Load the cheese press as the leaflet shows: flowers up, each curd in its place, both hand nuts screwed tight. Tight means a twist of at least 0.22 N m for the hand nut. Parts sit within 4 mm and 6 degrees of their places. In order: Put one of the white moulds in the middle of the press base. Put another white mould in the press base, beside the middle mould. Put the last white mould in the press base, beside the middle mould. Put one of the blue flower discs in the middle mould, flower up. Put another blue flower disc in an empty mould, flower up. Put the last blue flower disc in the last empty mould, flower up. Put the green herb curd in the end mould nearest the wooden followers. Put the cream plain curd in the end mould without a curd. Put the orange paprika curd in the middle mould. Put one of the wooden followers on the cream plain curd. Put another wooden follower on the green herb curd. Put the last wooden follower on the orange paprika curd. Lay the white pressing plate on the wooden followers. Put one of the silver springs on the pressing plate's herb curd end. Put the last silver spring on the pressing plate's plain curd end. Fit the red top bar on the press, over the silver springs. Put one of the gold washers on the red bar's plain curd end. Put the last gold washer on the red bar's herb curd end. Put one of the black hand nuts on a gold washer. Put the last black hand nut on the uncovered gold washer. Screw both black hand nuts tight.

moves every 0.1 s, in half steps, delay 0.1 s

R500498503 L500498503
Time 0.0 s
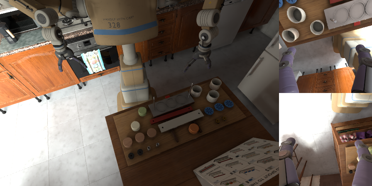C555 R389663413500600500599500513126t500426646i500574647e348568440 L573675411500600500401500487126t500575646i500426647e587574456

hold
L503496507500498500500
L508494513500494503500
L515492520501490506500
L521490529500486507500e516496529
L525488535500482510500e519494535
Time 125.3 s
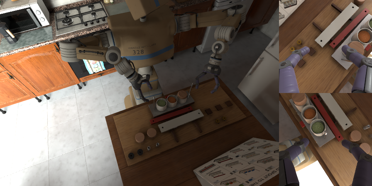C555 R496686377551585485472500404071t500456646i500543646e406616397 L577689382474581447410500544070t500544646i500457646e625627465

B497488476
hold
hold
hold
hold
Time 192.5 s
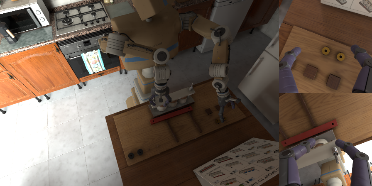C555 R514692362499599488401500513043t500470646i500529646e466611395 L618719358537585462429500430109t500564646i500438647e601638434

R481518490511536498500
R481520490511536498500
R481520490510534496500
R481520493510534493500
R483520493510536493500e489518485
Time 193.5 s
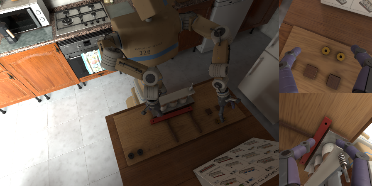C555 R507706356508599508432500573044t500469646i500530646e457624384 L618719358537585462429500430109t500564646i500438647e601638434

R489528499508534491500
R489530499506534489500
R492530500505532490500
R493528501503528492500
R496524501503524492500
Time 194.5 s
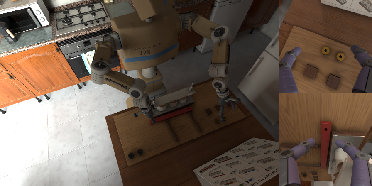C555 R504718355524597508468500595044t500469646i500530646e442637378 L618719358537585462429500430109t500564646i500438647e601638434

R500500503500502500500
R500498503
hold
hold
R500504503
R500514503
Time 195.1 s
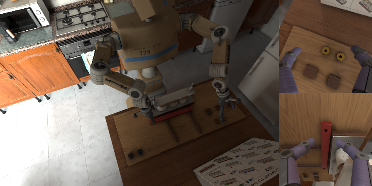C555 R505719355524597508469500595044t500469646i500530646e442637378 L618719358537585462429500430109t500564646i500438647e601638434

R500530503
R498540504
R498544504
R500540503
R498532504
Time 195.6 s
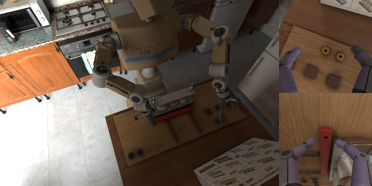C555 R505730355524597508468500595044t500469646i500530646e443643377 L618719358537585462429500430109t500564646i500438647e601638434

R500522503
R500512503
R500508503
hold
hold
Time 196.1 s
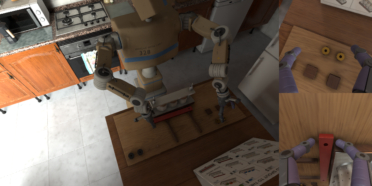C555 R505734355524597508469500595044t500469646i500530646e444646377 L618719358537585462429500430109t500564646i500438647e601638434

Rt500506500i500495500
Rt500512500i500488500
Rt500512500
Rt500510500i500489500
Rt500506498i500490497
Rt500514494i500478491
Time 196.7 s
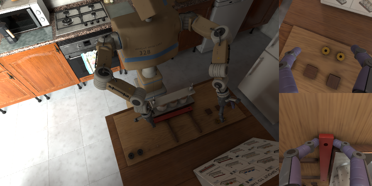C555 R505733355524597508468500595026t500480647i500522647e444646377 L618719358537585462429500430109t500564646i500438647e601638434

Rt500520490i500469485
R497498503t500514494i500478491
R491494502t500507497i500488496
R482492498
R466490492t500508497
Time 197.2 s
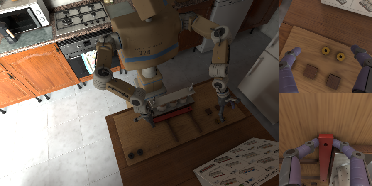C555 R503733355524597508468500595025t500479646i500521646e442646377 L618719358537585462429500430109t500564646i500438647e601638434

R454492487
R444494486
R439494482t500510496i500487495
R437494481t500512496i500484494
R439494482t500514495i500480492
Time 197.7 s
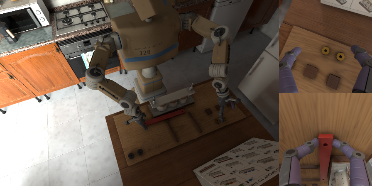C555 R490733350525597508468500595025t500479645i500521646e434645377 L618719358537585462429500430109t500564646i500438647e601638434

R443496484t500516494i500477491
R443498484t500518493i500474489e476494503
R450500486t500520492i500472487e484494503
R461500489
R476500494t500521491i500470486
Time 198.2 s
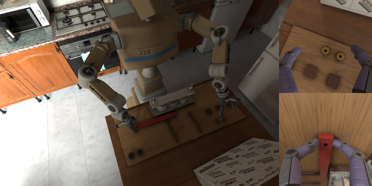C555 R476733345525597508468500595024t500480645i500521646e425644378 L617719358537585462429500430109t500564646i500438647e601638434

R486502499500500500500t500516494i500476491
Rt500505498i500492497
Rt500499500i500501500
Rt500497500i500503500
Rt500495500i500505500
R500498503t500490500i500509500
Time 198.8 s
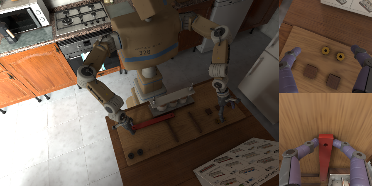C555 R473734345525597508468500595028t500478646i500523646e423644379 L618719358537585462429500430109t500564646i500438647e601638434

R500498503t500489500i500510500
Rt500490500i500510500
Ri500507501
R501490504i500504501
R501482504t500506500i500493500
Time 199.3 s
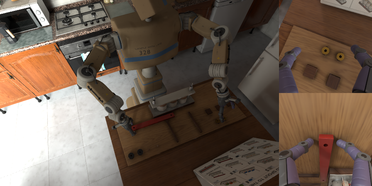C555 R473734344525597508468500595050t500465645i500532646e423644379 L617719358537585462429500430109t500564646i500438647e601638434

R503476506t500514498i500480496
R507474507t500521495i500470491
R518468514t500498501i500504501
R533464522
R551460527
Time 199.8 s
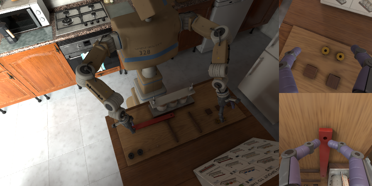C555 R476727346525597508469500595024t500477644i500518644e423640379 L617719358537585462429500430109t500564646i500438647e601638434

R566458532
R573464531
R573472528
R568480522
R561488518
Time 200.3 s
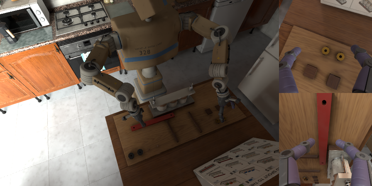C555 R491719352524597508468500595044t500469646i500530647e431637378 L618719358537585462429500430109t500564646i500438647e601638434

R549494513
R536498511
R524500508
R514500506
R505498503
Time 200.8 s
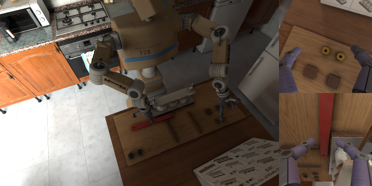C555 R504719355524597508469500595044t500469646i500530647e441637378 L618719358537585462429500430109t500564646i500438647e601638434

hold
hold
hold
R500504503
R500514503
R500530503
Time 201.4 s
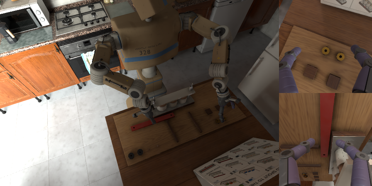C555 R505720355525597508468500595044t500469646i500530647e442638378 L618719358537585462429500430109t500564646i500438647e601638434

R500542503
R500544503
R500538503
R497528503
R498520504
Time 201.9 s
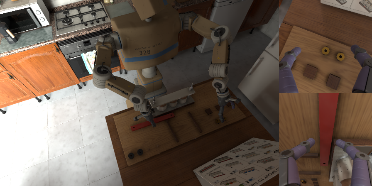C555 R505730355524597509468500595044t500469646i500530647e443644377 L618719358537585462429500430109t500564646i500438647e601638434

R500512503
R500508503
R498504504
hold
hold
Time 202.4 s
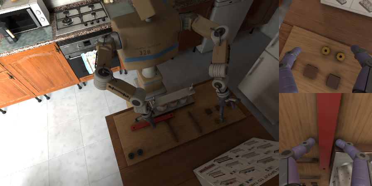C555 R505734355525597508468500595044t500469646i500530647e443646377 L618719358537585462429500430109t500564646i500438647e601638434

Rt500506500i500494500
Rt500512500i500488500
Rt500512500i500488500
hold
Rt500506498i500492497
